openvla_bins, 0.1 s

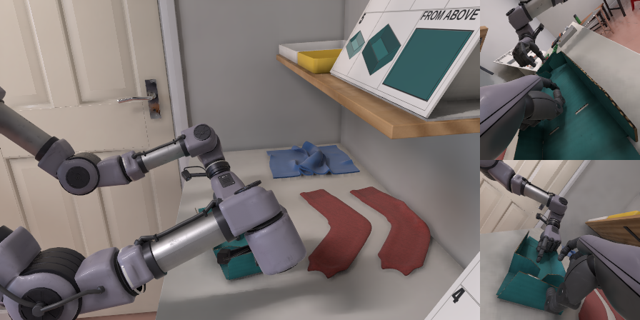R 36 165 774, 4 62 78, -9 -78 62, 37, tips 19 12 117, 24 85 120, 5 44 74, -11 40 66, -27 37 60. L -14 170 957, 28 93 22, -29 -14 95, 0, tips 32 -78 95, 27 -114 120, 5 -40 64, -11 -37 58, -27 -36 55. Base. Camera 490, -6 -93 -35

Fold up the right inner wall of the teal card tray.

126 128 135 127 126 126 104 128 128 128 128 128 128 128 128 128 128 128 128 128 128 128 128 128 128 128 128 128 0 128 128 128 128 128 128 128 128 128 128 128 128 128 128 128 128 128 128
